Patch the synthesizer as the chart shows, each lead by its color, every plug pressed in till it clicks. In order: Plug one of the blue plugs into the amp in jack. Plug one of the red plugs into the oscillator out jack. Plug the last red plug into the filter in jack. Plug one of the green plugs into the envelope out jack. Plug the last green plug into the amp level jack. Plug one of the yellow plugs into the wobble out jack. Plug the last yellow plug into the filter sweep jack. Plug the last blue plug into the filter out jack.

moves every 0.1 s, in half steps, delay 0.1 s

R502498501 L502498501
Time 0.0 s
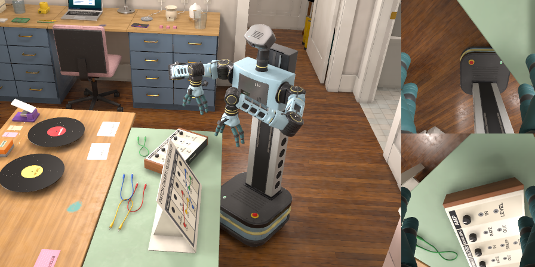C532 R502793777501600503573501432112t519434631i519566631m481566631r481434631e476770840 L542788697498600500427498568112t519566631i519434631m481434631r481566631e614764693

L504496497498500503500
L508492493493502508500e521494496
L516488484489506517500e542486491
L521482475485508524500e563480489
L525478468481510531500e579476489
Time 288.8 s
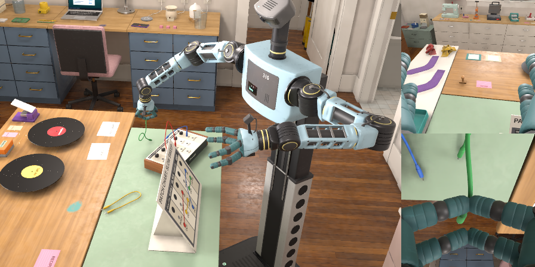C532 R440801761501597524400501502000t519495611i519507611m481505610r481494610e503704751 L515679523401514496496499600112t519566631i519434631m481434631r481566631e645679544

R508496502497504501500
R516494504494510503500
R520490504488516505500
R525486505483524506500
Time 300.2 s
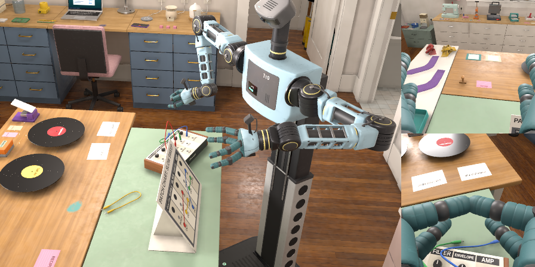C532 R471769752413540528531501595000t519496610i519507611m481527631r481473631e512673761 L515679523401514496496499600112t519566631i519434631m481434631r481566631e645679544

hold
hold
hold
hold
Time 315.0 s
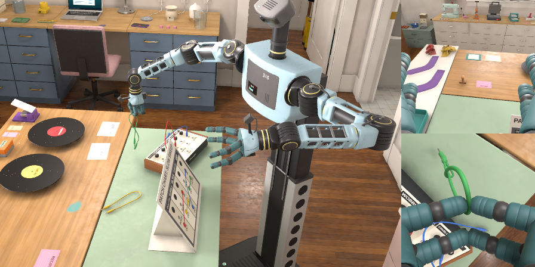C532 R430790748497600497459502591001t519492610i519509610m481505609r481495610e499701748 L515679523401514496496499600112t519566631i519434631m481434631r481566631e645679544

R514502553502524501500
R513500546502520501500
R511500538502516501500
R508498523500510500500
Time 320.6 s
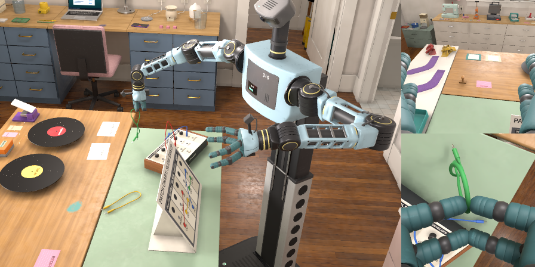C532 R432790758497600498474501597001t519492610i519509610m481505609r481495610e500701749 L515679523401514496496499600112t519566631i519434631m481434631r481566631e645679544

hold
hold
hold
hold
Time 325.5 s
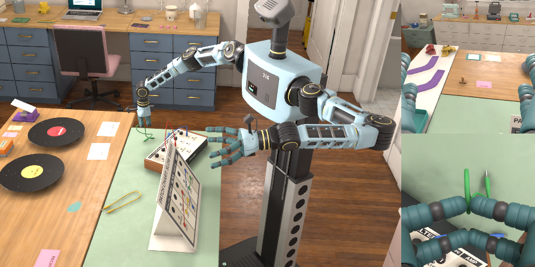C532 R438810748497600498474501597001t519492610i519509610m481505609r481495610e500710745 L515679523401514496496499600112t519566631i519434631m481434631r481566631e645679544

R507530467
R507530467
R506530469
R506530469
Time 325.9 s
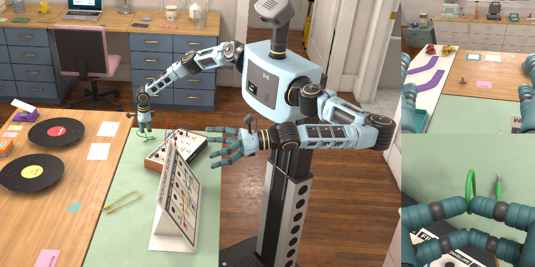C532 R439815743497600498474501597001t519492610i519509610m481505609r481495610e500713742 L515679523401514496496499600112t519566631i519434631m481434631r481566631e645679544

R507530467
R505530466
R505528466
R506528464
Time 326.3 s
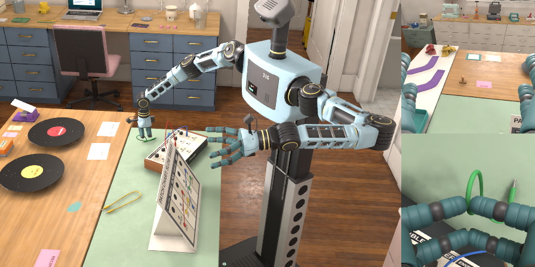C532 R439820738497600498474501597001t519492610i519509610m481505609r481495610e499717738 L515679523401514496496499600112t519566631i519434631m481434631r481566631e645679544

R505528466
R505528466
R502526467
R502522471
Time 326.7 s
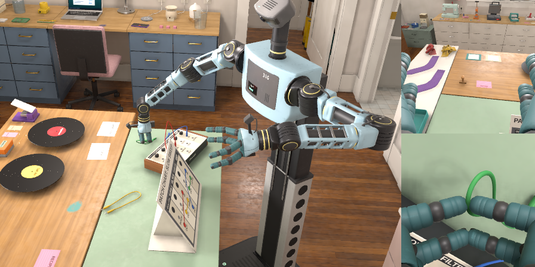C532 R440824733497600498474501597001t519492610i519509610m481505609r481495610e498720734 L515679523401514496496499600112t519566631i519434631m481434631r481566631e645679544

R503518474
hold
R502506492
hold
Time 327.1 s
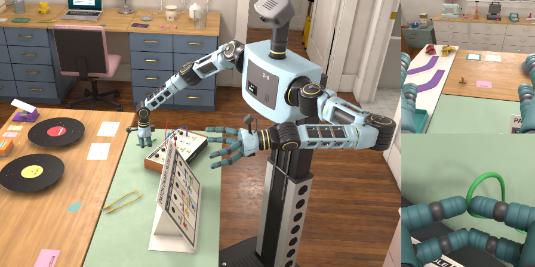C532 R440827729497600498474501597001t519492610i519509610m481505609r481495610e498722731 L515679523401514496496499600112t519566631i519434631m481434631r481566631e645679544

hold
hold
hold
hold
hold
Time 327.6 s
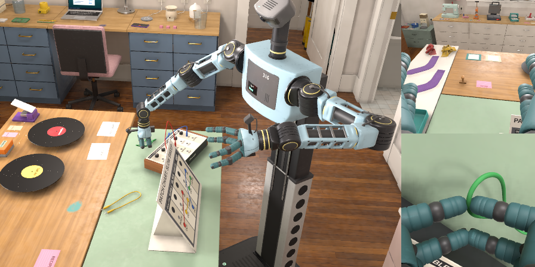C532 R440827729497600498474501597001t519492610i519509610m481505609r481495610e498722731 L515679523401514496496499600112t519566631i519434631m481434631r481566631e645679544

hold
L502500501
Re495494509 L502504501e498508499
R502496501e495496518 L502512501e498516499
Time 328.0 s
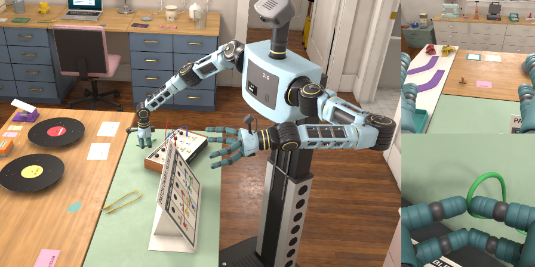C532 R440827729497600498474501596001t519492610i519509610m481505609r481495610e498722731 L515679523401514496496499600112t519566631i519434631m481434631r481566631e645679544

Re496498528 L502522501e498524499
Re499502534 L503530502e498532499
Re500506537 L503538502e498540499
Re501510539 L503544502e498548499
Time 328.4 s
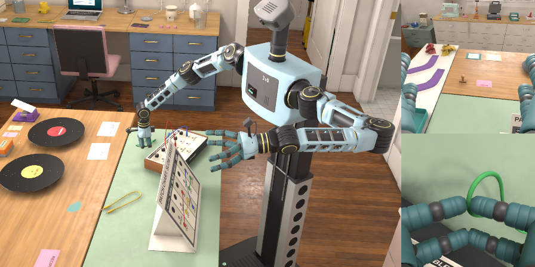C532 R440827729497600498474501597001t519492610i519509610m481505609r481495610e498722736 L515683523401514496496499600112t519566631i519434631m481434631r481566631e645683544

Re503514540 L504550500e498552499
Re504516539 L503554499e498556499
Re505518537 L503556499e498558499
Re505520532 L502558501e498560499
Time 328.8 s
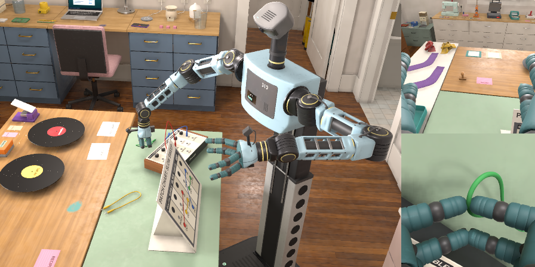C532 R440827729496600498474501596001t519492610i519509610m481505609r481495610e498724742 L515692523401514496496499600112t519566631i519434631m481434631r481566631e645691544

Re506520531 L503558502e498558499
Re505522528 L503554502e498558499
R503500499e505522523 L504552500e498554499
Re505520519 L503546499e498550499
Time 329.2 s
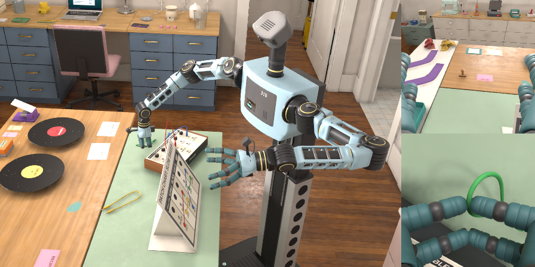C532 R440827729496600498474501596001t519492610i519509610m481505609r481495610e499726747 L515700523401514496496499600112t519566631i519434631m481434631r481566631e645700544

Re503518515 L503538499e498542499
R502500501 L502532501
Re501512507 L502524501e498524499
hold
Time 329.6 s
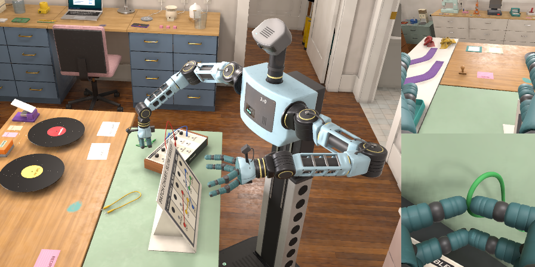C532 R440827729497600498474501597001t519492610i519509610m481505609r481495610e500728749 L515706523401514496496499600112t519566631i519434631m481434631r481566631e645705544

hold
hold
hold
R502500501500492500500
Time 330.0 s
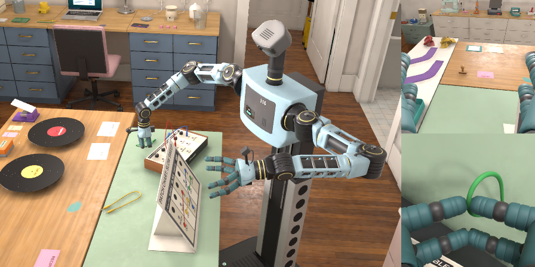C532 R440827729497600498474501597001t519492610i519509610m481505609r481495610e500729750 L515706523401514496496499600112t519566631i519434631m481434631r481566631e645706544

R501500503500482500500
R497500505500470500500
R496500507500460500500
R496500507500452500500
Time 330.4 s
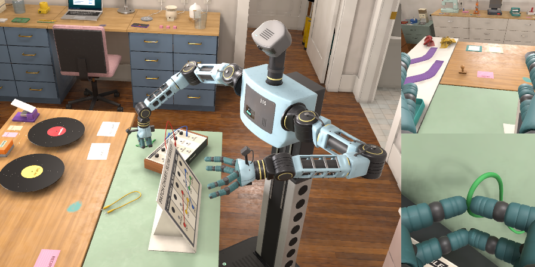C532 R439827729497600498462501593001t519492610i519509610m481505609r481495610e500729749 L515706523401514496496499600112t519566631i519434631m481434631r481566631e645706544

R495500509500450500500
R495502509500448500500
R495500509500448500500
R495500509500448500500
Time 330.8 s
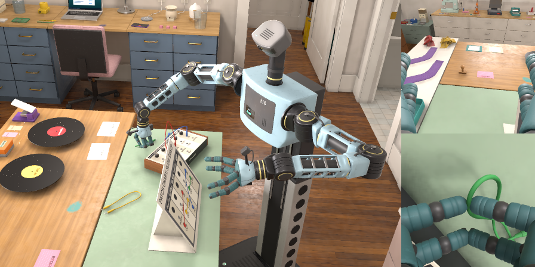C532 R438827731498600497436501577001t519492610i519509610m481505609r481495610e500730749 L515706523401514496496499600112t519566631i519434631m481434631r481566631e645706544

R495500509500448500500
R495500509500448500500
R495500509500448500500
R493500508500448500500
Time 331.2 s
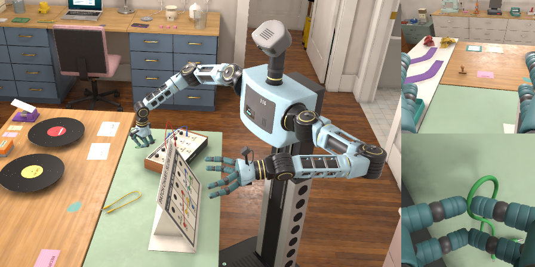C532 R437827732499600497420501559001t519492610i519509610m481505609r481495610e499730748 L515706523401514496496499600112t519566631i519434631m481434631r481566631e645706544

R493500505500448500500
R491500504500448500500
R489500503500448500500
R489500503500448500500
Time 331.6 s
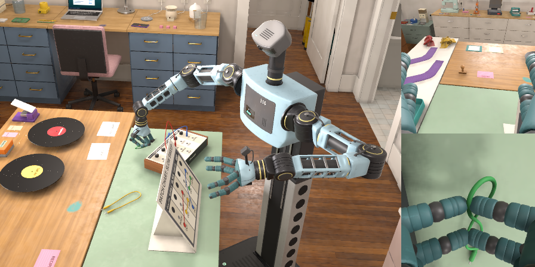C532 R436828733500600497406502535001t519492610i519509610m481505609r481495610e499732747 L515706523401514496496499600112t519566631i519434631m481434631r481566631e645706544

R489500503500448500500
R489500503500448500500
R488500505499448502500
R487500502499448502500
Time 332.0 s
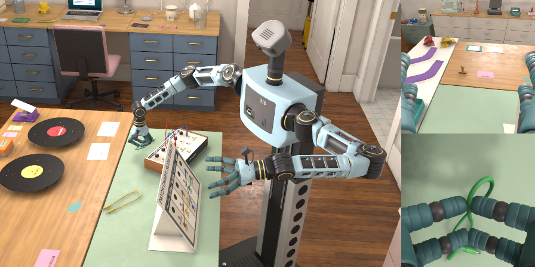C532 R434828734502600497400502508001t519492610i519509610m481505609r481495610e498733745 L515706523401514496496499600112t519566631i519434631m481434631r481566631e645706544

R487500502501448503500
R490500501502446501500
R489500503502448501500
R490502501500448500500
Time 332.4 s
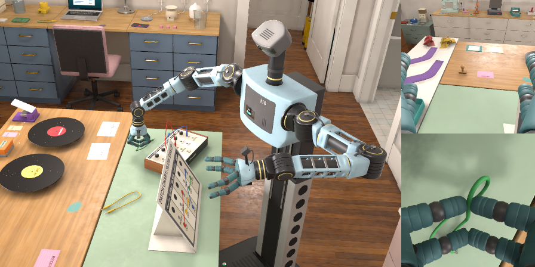C532 R431828734502600497402501480001t519492610i519509610m481505609r481495610e497734744 L515706523401514496496499600112t519566631i519434631m481434631r481566631e645706544

R489504499500448500500
R490506497500448500500
R490506497500448500500
R490506497500448500500
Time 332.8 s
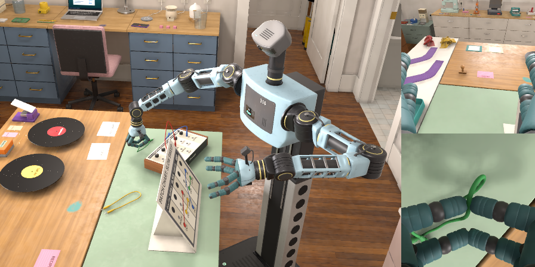C532 R429829734503600498411501454001t519492610i519509610m481505609r481495610e496736741 L515706523401514496496499600112t519566631i519434631m481434631r481566631e645706544

R490504497500448500500
R490506497502448501500
R489506496502446501500
R489506496500448500500
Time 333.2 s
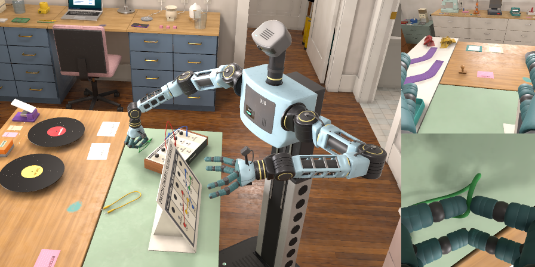C532 R427830733503600499430502429001t519492610i519509610m481505609r481495610e495738738 L515706523401514496496499600112t519566631i519434631m481434631r481566631e645706544

R489506496500448500500
R492504498500456500500
R495504497500464500500
hold
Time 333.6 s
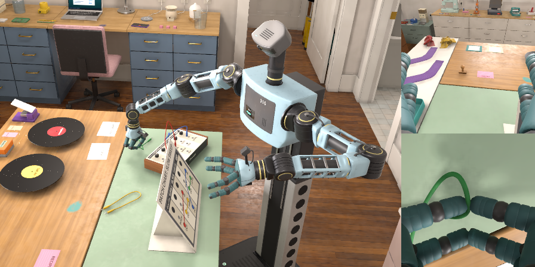C532 R426831732504600499446502416001t519492610i519509610m481505609r481495610e493739735 L515706523401514496496499600112t519566631i519434631m481434631r481566631e645706544

R500500500500488500500
hold
R502498501
hold
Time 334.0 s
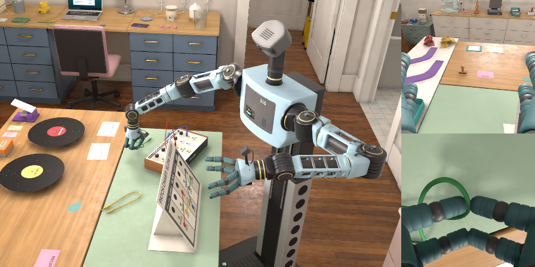C532 R425831732504600500451502413001t519492610i519509610m481505609r481495610e493739734 L515706523401514496496499600112t519566631i519434631m481434631r481566631e645706544

hold
Rt500505497i500493495m500494495r500506495
Rt500495500i500503499m500505499r500495499
Rt500484502i500514502m500518502r500483502
Rt500482502i500518502m500518502r500482502
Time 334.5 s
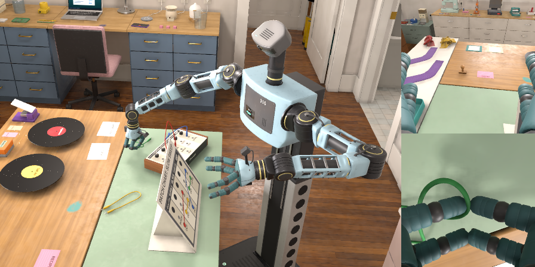C532 R425831732504600500451502413010t519486610i519513610m481511610r481489610e493739734 L515706523401514496496499600112t519566631i519434631m481434631r481566631e645706544

Rt500486501i500515502m500517502r500483502
hold
Rt500498500
hold
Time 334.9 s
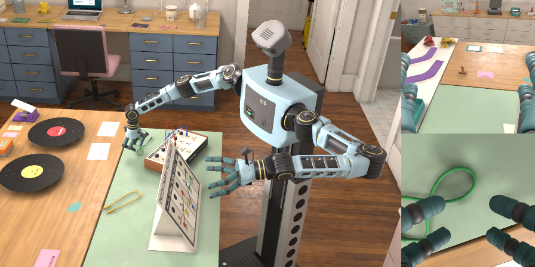C532 R425831732504600500451502413038t519473611i519527612m481527611r481473612e493739734 L515706523401514496496499600112t519566631i519434631m481434631r481566631e645706544

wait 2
R502490501
R503482502e498484515
R504470505
R506462506
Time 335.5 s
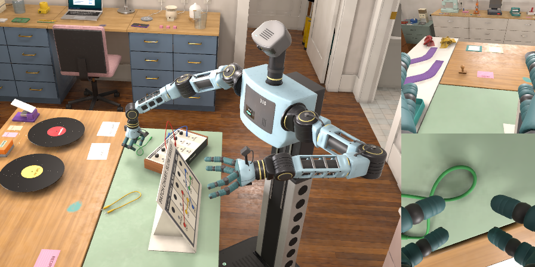C532 R425829732504600500451502413038t519473611i519527612m481527611r481473612e493738736 L515706523401514496496499600112t519566631i519434631m481434631r481566631e645706544

R506454506
R505452507
R504456505
R504466505
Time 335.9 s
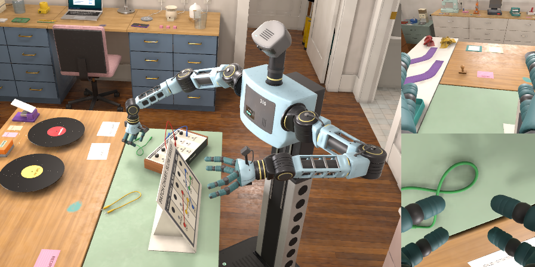C532 R426823733504600500451502413038t519473611i519527612m481527611r481473612e494733741 L515706523401514496496499600112t519566631i519434631m481434631r481566631e645707544

R503478502
hold
hold
hold
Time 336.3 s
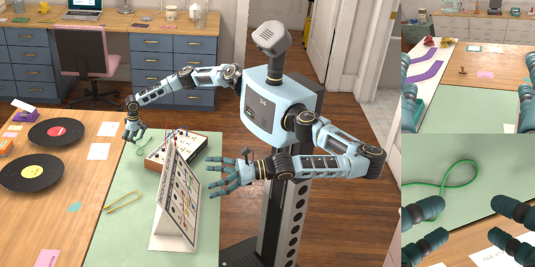C532 R426820734504600500451502413038t519473611i519527612m481527611r481473612e495732742 L515706523401514496496499600112t519566631i519434631m481434631r481566631e645707544

hold
L503500502
R502496501 L503504502
Re502502505 L503512502e501512498
Re503508511 L504520500e498520499
Re506514515 L503528499e498530499
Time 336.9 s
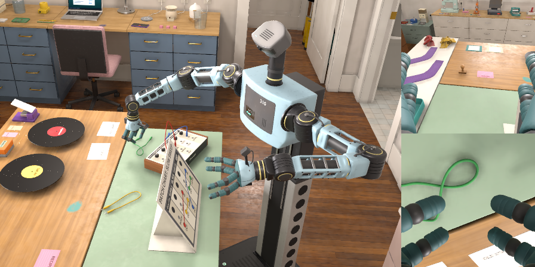C532 R426820734504600500451502413038t519473611i519527612m481527611r481473612e495732743 L515708523401514496496499600112t519566631i519434631m481434631r481566631e645708544

Re506518517 L503534499e497536496
Re506520517 L503540499e497542496
Re507524516 L503546502e498548499
R503498499e508528518 L504550500e498554499
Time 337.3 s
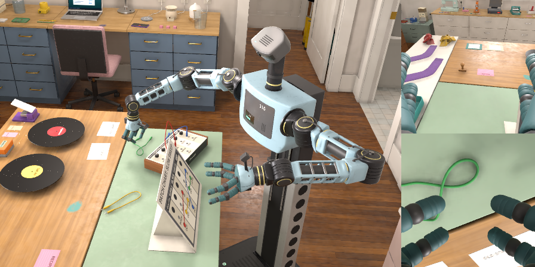C532 R426820734504600500451502413038t519473611i519527612m481527611r481473612e496735746 L515714523401514496496499600112t519566631i519434631m481434631r481566631e645713544

Re508532518 L503554502e498558499
Re509536516 L503558499e498562499
Re509538516 L502560501e498564499
Re508538514 L503560499e498562499
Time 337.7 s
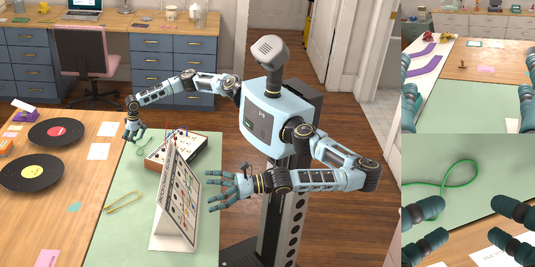C532 R426820733504600500451502413038t519473611i519527612m481527611r481472612e497740749 L515722523401514496496499600112t519566631i519434631m481434631r481566631e645722544

Re508538514 L502560501e498560499
Re508538511 L503556499e498558499
Re506538510 L503552502e499554497
Re505536507 L504546500e499548497
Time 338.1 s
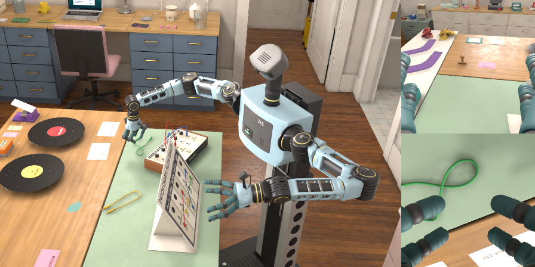C532 R426820734504600500451502413038t519473611i519527612m481527611r481472612e498745751 L515731523401514496496499600112t519566631i519434631m481434631r481566631e645731544

R502500501e504532505 L503542502e498544499
L503536499
R502502501e503522504 L502528501e497530496
L502520501
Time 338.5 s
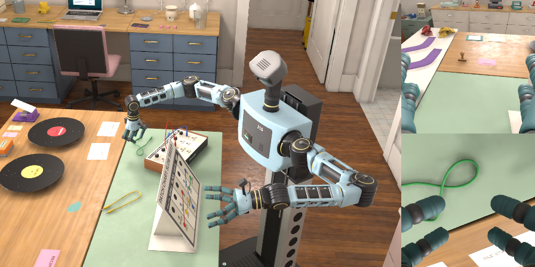C532 R426820734504600500451502413038t519473611i519527612m481527611r481472612e499749752 L515737523401514496496499600112t519566631i519434631m481434631r481566631e645737544

hold
hold
hold
hold
R503502504499508502500t500503498i500497498m500497498r500503498
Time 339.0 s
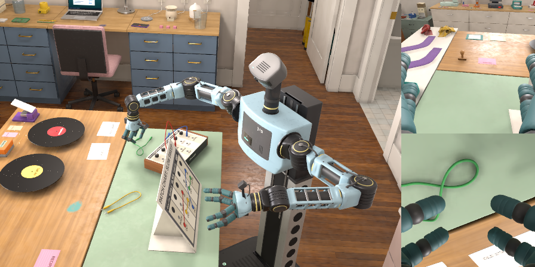C532 R426820734504600500451502413038t519473611i519527612m481527611r481472612e499750752 L515739523401514496496499600112t519566631i519434631m481434631r481566631e645738544

R501502510499518502500t500510498i500490498m500490498r500509498
R502506517499532502500t500509498r500510498 L503500499
R501508523500542500500t500501498i500498498m500498498r500502498
R501510528500550500500t500502499i500497499m500497499r500504499
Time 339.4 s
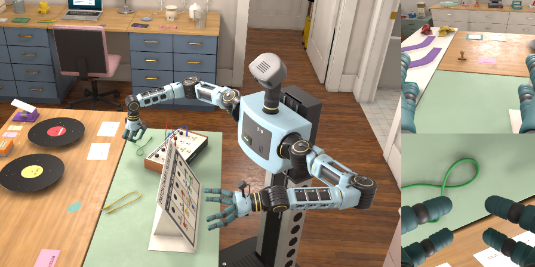C532 R426820735503600499442501418022t519481609i519519610m481519610r481480610e500750752 L515739523401514496496499600112t519566631i519434631m481434631r481566631e645738544

R500510530500554500500t500503499i500496498m500496498r500504498
R500510530500556500500t500506498i500492496m500492496r500507496
R500510530500556500500t500500501i500500501m500500501r500501500
R500510530500556500500t500499501i500501501m500501501
